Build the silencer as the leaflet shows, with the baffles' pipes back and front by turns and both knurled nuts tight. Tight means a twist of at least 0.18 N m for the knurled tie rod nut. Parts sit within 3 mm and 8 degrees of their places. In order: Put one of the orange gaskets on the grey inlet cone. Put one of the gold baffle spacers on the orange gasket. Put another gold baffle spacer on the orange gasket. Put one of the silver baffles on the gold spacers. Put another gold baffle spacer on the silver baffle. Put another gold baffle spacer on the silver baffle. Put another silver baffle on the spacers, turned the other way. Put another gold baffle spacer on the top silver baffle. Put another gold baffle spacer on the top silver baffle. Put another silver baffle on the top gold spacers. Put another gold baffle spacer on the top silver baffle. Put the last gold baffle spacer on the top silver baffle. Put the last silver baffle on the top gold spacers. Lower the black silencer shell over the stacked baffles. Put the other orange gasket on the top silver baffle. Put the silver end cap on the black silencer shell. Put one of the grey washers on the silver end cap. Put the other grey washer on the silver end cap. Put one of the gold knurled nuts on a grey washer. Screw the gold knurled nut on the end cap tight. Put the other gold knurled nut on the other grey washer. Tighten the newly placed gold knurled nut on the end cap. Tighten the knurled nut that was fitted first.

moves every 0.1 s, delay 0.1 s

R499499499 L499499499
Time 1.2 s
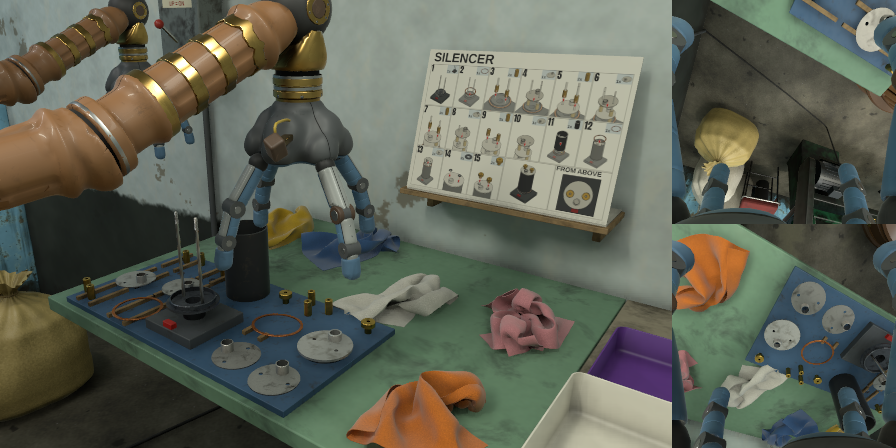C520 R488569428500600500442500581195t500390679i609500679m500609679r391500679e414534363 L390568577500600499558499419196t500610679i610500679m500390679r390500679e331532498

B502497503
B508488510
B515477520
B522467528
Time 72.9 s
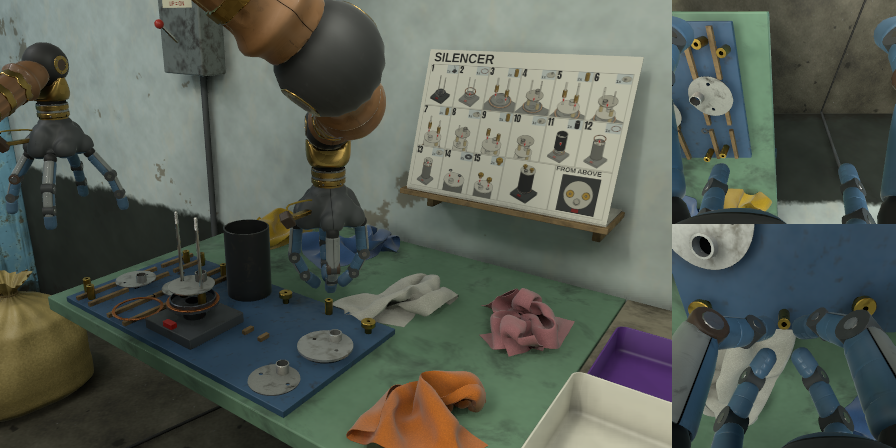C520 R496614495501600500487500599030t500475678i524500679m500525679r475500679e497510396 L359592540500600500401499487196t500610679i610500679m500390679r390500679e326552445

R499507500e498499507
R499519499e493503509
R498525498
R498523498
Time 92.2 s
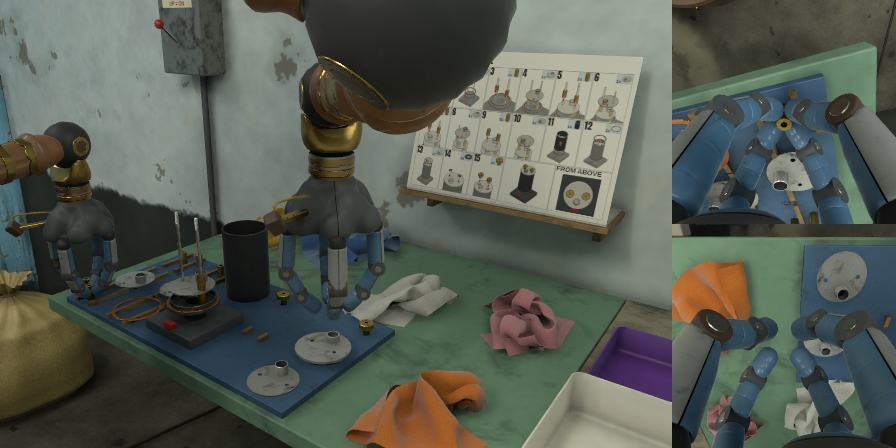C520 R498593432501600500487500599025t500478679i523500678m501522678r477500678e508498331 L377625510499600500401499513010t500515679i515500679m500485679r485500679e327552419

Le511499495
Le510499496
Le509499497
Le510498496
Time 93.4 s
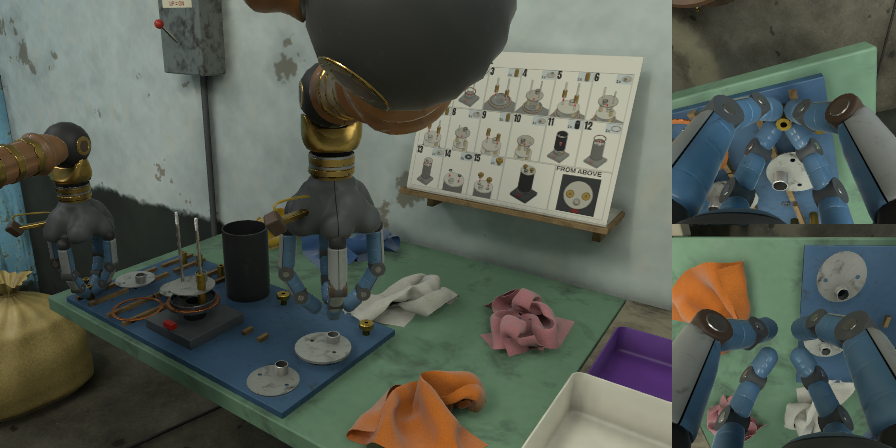C520 R498593432501600500487500599025t500478679i523500678m501522678r477500678e508498331 L377625510500600500401500513010t500514678i515500679m500485679r485500679e341549413

Le517495495
Le519495495
Le520494495
Le520493496
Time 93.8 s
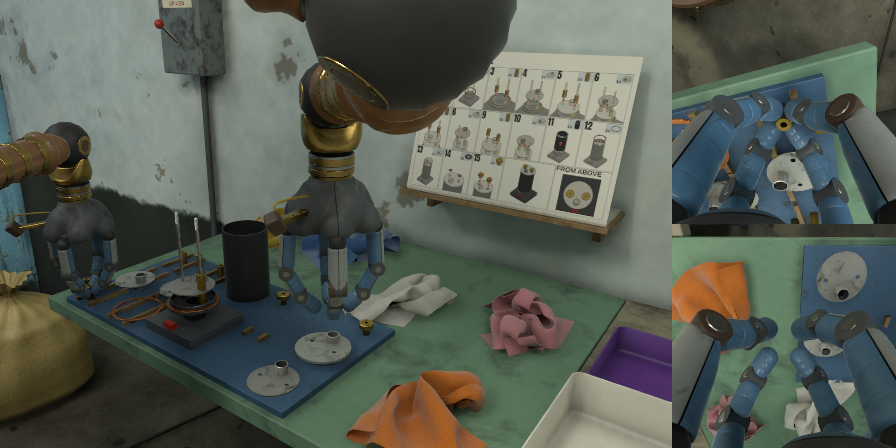C520 R498593432501600500487500599025t500478679i523500678m501522678r477500678e508498331 L377625510500600500401500513010t500514678i515500679m500485679r485500679e349547411

Le521492496
Le522492496
Le522491497
Le522490498
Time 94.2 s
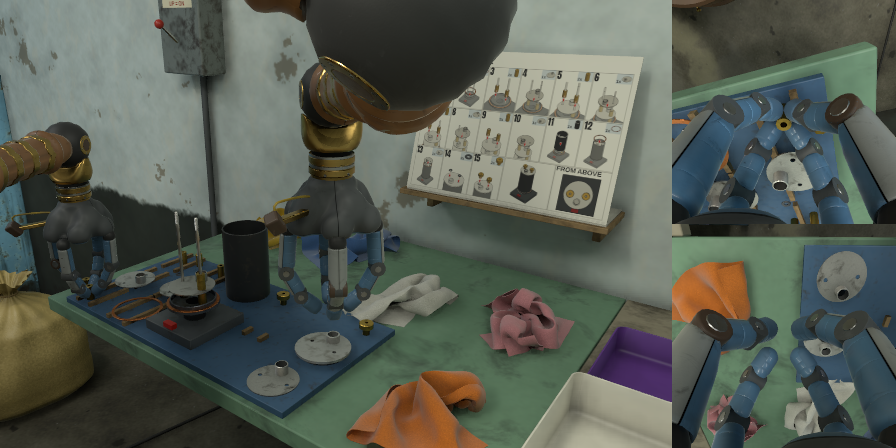C520 R498593432501600500487500599025t500478679i523500678m501522678r477500678e508498331 L377625510500600500401500513010t500514678i515500679m500485679r485500679e359544409

Le523489498
L499498500e523490499
L498487500e516492498
L499475500e509495497
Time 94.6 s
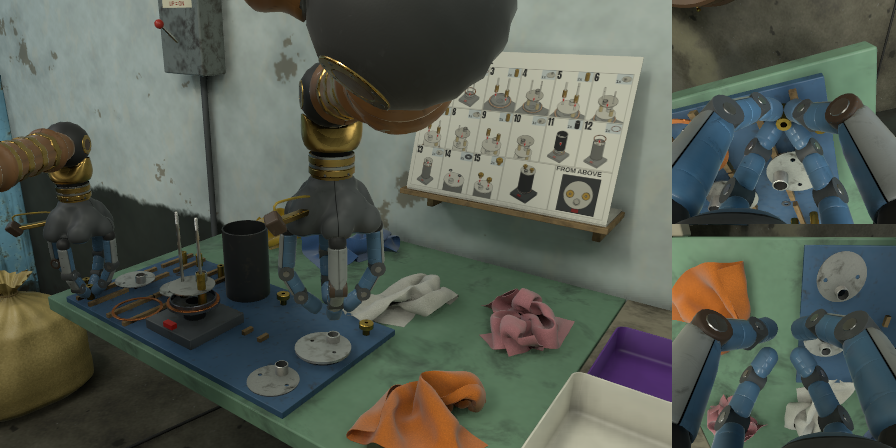C520 R498593432501600500487500599025t500478679i523500678m501522678r477500678e508498331 L377625510500600500401500513010t500514678i515500679m500485679r485500679e368539408

L502465498500498500500e508495496
L508460497500496500500e511493496
L517460493500495500500e515490493
L525463488500495500500e517487491
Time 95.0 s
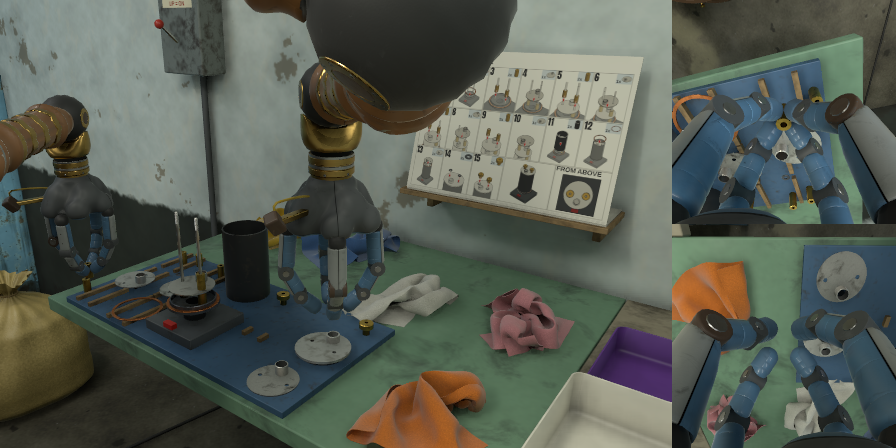C520 R498593432501600500487500599025t500478679i523500678m501522678r477500678e508498331 L378613510500600500401500511010t500514678i515500679m500485679r485500679e373536406

L531467486500495501500e518486490
L535470485499495501500e518485490
L535472485499496500500e519484491
L534472485500496500500e519483490
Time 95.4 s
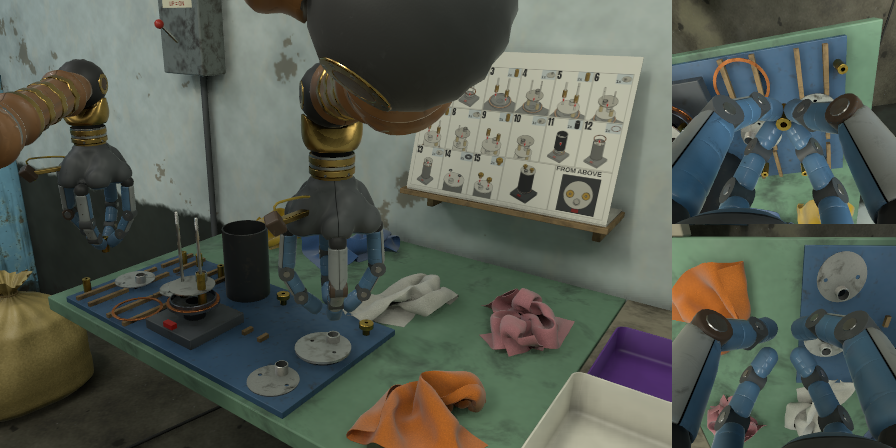C520 R498593432500600500487500599025t500478679i523500678m501522678r477500678e508498331 L392596504499600500400499503010t500514678i515500679m500485679r485500679e380530401

L535472484500495500500e518482489
L537472483500495499500e518480489
L536471483500496499500e518480490
L534471483500496500500e518480491
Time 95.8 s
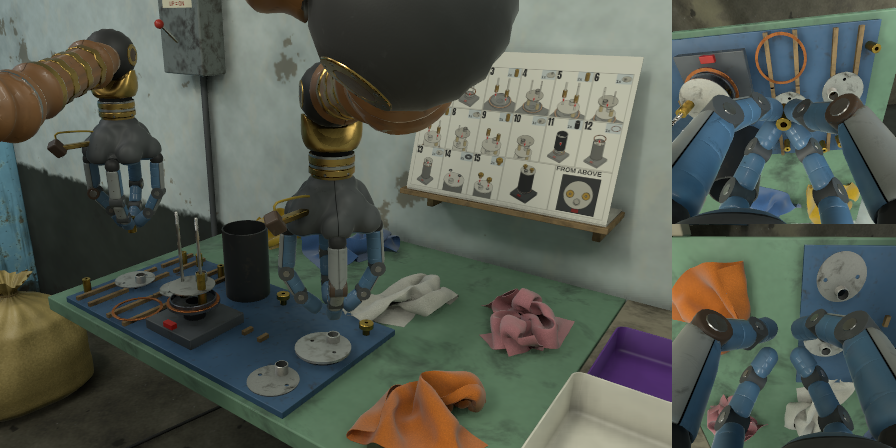C520 R498593432501600500487500599025t500478679i523500678m501522678r477500678e508498331 L409584497499600500400499496010t500514678i515500679m500485679r485500679e388522396

L535471483500496500500e518479492
L536473484500496500500e518478493
L529484487500496500500
L519495491
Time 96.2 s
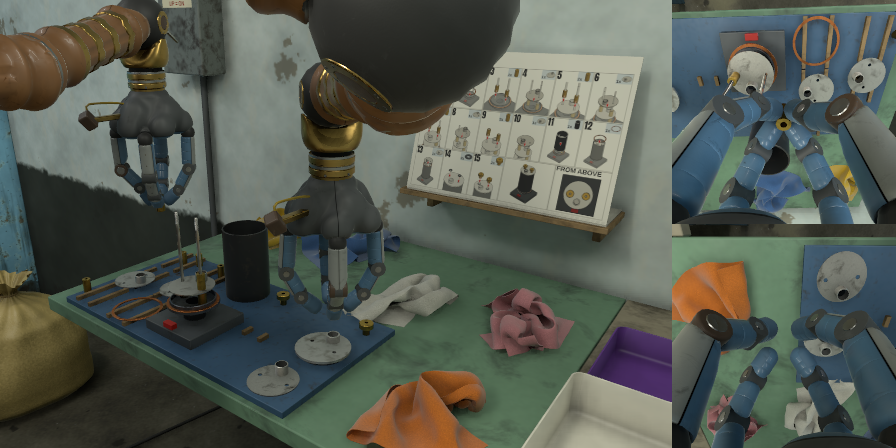C520 R498593432501600500487500599025t500478679i523500678m501522678r477500678e508498331 L423573491499600501400499490010t500514678i515500679m500485679r485500679e395513391

L508500496499499499500
hold
hold
L498499499
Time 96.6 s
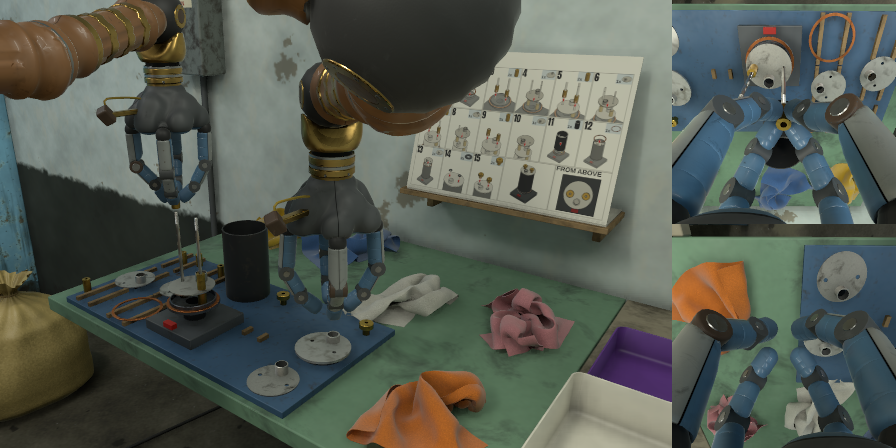C520 R498593432501600500487500599025t500478679i523500678m501522678r477500678e508499331 L430571488499600500401499487010t500514678i515500679m500485679r485500679e397511390

hold
L498500499
L498501499
L498503499
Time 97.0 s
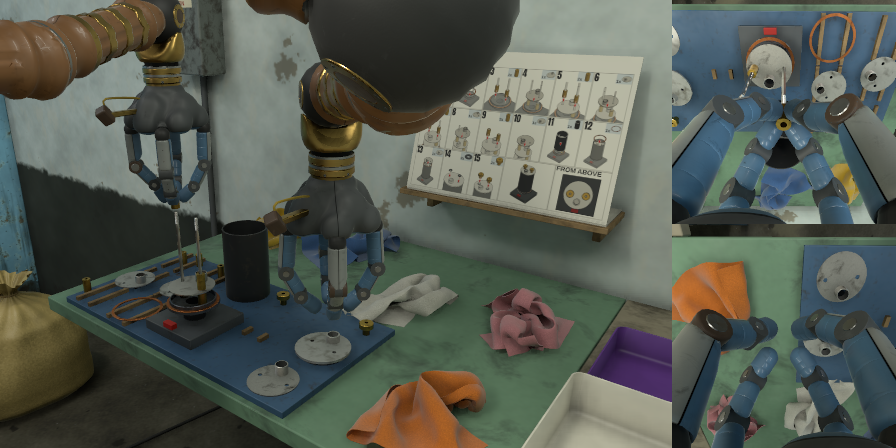C520 R498593432501600500487500599025t500478679i523500678m501522678r477500678e508499331 L430571488499600500401499487010t500514678i515500679m500485679r485500679e397511390

L499505500
L499505500
L498504500
hold
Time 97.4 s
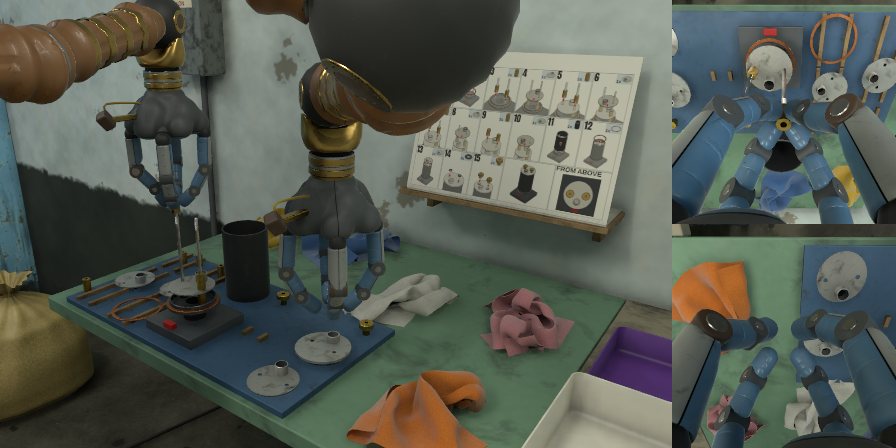C520 R498593432501600500487500599025t500478679i523500678m501522678r477500678e508499331 L430573488499600500401499487010t500514678i515500679m500485679r485500679e396511390

Li491499495r508500496
hold
hold
L498511500t500491495i487499493m499514493r513501493
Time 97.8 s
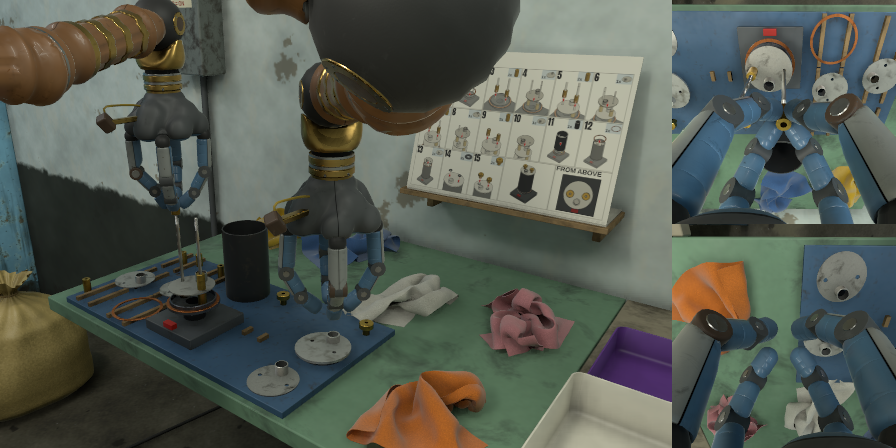C520 R498593432501600500487500599025t500478679i523500678m501522678r477500678e508499331 L430573488499600500401499487010t500514678i515500679m500485679r485500679e396512390

L498524500t500489493i484499491m499516491r515501491
L498535500m499517491r516501491
L499540500
L498543500
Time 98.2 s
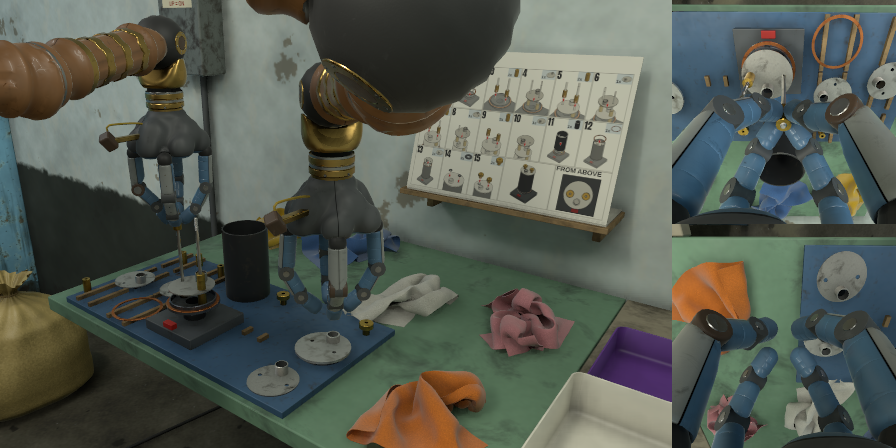C520 R498593432501600500487500599025t500478679i523500678m501522678r477500678e508498331 L430580488499600500401499487010t500514678i514499678m500485679r485500679e394515391

L497542500e491510505
L498533500e494507504
L498521500e496505503
L498510500e499503502
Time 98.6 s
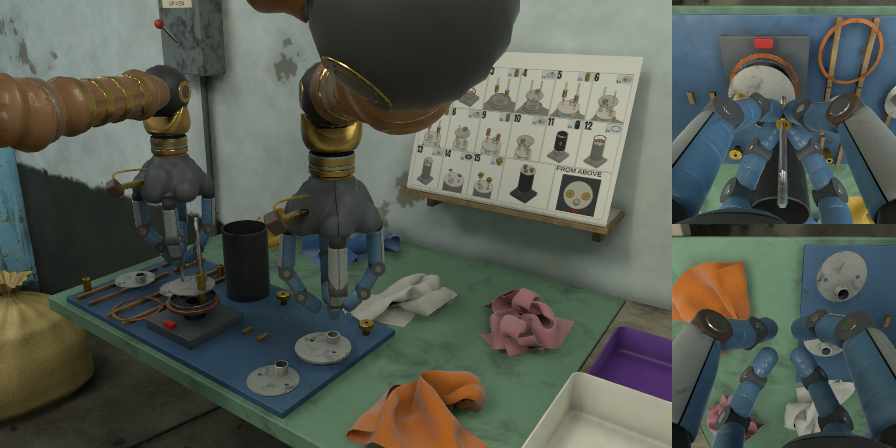C520 R498593432501600500487500599025t500478679i523500678m501522678r477500678e508498331 L430600488499600499401499487009t500514678i514499678m500485679r485500679e390519393

hold
hold
hold
Rt500498500i502500500m499503500r498500500 Lt500492496i488500494m500513493r512500494
Lt500497499i496500498m500504498r504500498
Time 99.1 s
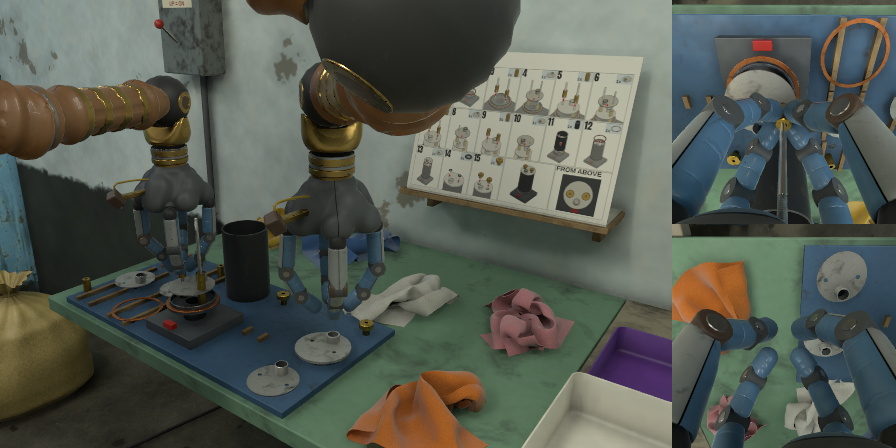C520 R498593432501600500487500599025t500478679i523500678m501522678r477500678e508499331 L430603488499600500401499487009t500514678i514499678m500485679r485500679e389520393

Rt500498500 Lt500501500i501500500m500499500r499500500
Lm500499500r499500500
Lt500502499i501500499m500499499r498500499
Lt500502499i502500499m500498499r498500499
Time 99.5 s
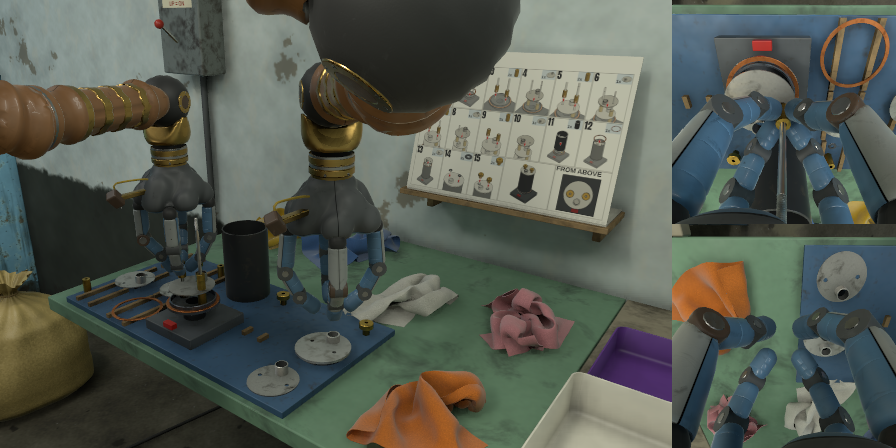C520 R498593432501600500487500599030t500476679i525500678m500525678r476500678e508499331 L430603488499600500401499487013t500515678i516500679m500483680r484500679e389520393

Lt500506500i506500500m500494500r494500500
Li506500500m500494500
Lt500504501m500496500
Lt500502501
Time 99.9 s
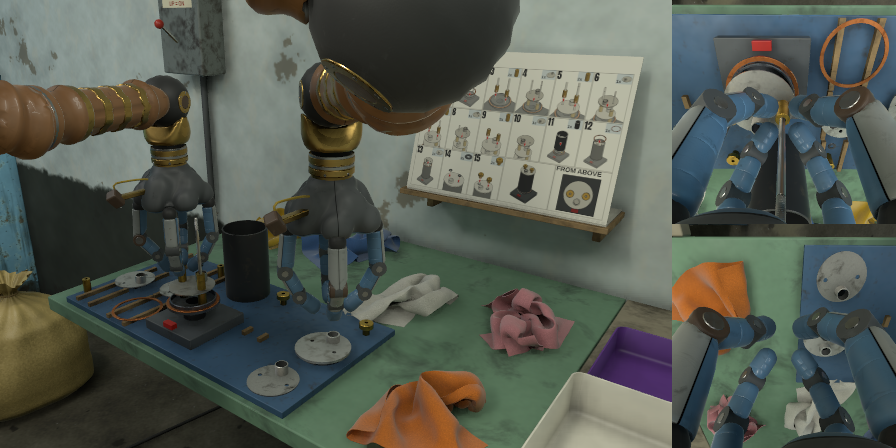C520 R498593432501600500487500599030t500475679i525500678m500525678r476500678e508499331 L430603488499600500401499487024t500521678i521499678m500478679r479500679e389520393

L499497499
L499485499
L498471499
L498459499
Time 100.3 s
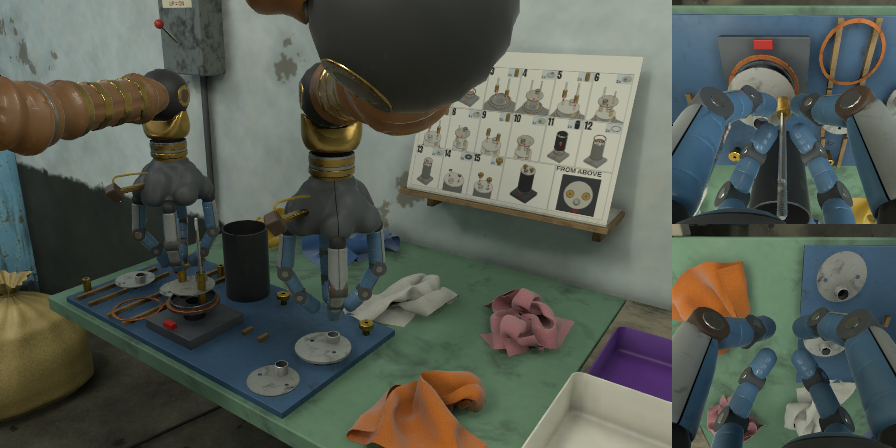C520 R498593432501600500487500599030t500475679i525500678m500525678r476500678e508499331 L430599488499600500401499487026t500522679i523499678m500477679r478500679e389519392

L497452500e512486496
L493452504e514486500
L487459510e512491505
L474480519e506502512
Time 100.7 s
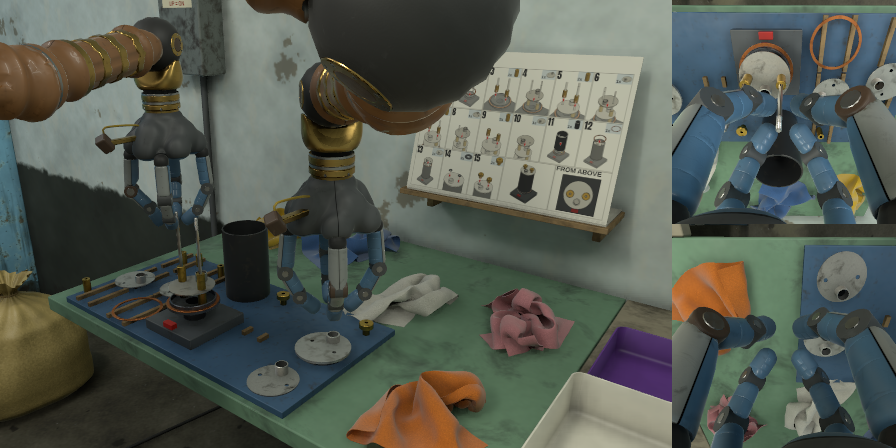C520 R498593432501600500487500599030t500475679i525500678m500525678r476500678e508498331 L429581488500600500401500487026t500522679i523499678m500477679r478500679e393514390

L463500525e500510518
L458511529e497515522
L459512531e496515524
L459512530e495515525
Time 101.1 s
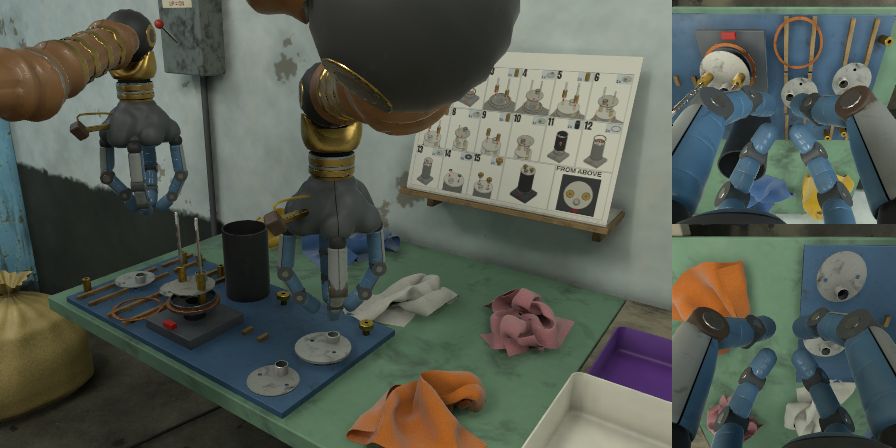C520 R498593432501600500487500599030t500475679i525500678m500525678r476500678e508498331 L413579499500600500401500487026t500522679i523499678m500477679r478500679e394518397

R498501501500502500500 L459512529e494515525
R490508507500509500500 L459512529e493516527
R481515514500517500500 L459512530501500500500e493515528
R474522520500525500500 L460512530e492514528
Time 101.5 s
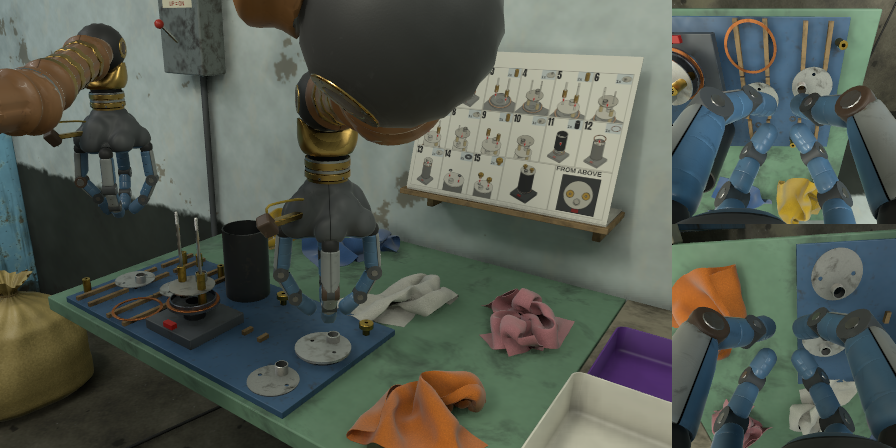C520 R495596434500600500497500600030t500475679i525500678m500525678r476500678e507501332 L396584512499600500401499487026t500522679i523499678m500477679r478500679e391524408

R471525522500528499500 L461512529e485518529
R474522519500525499500 L467510524e469527526
R479517515500519499500 L474507518e455533522
R483514512500516499500 L477505515e447533522
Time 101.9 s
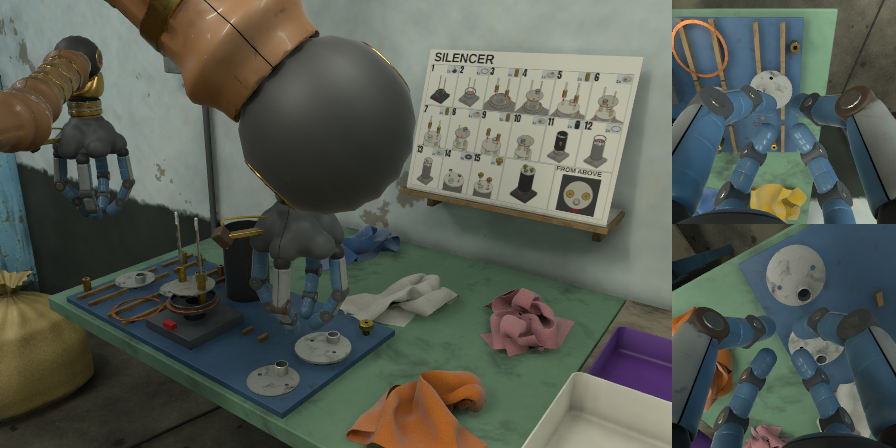C520 R484606443500600499534501594030t500475679i525500678m500525678r476500678e497516340 L381589524499600500401499487026t500522679i523499678m500477679r478500679e383533420

R485514511501515500500 L478506514e443530524
R488516509501512500500 L479506514e441526525
R491518507500508499500 L480505513e439522526
R494513504500504499500 L485503508e455514519
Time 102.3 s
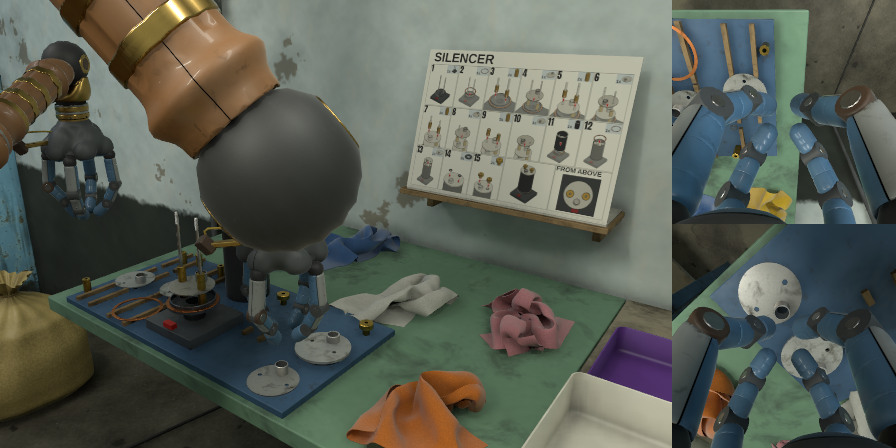C520 R479612447500600500551500586030t500475679i525500678m500525678r476500678e489524345 L373591530498600500401498487026t500522679i523499678m500477679r478500679e358546430

Le481505509
L499500499
hold
hold
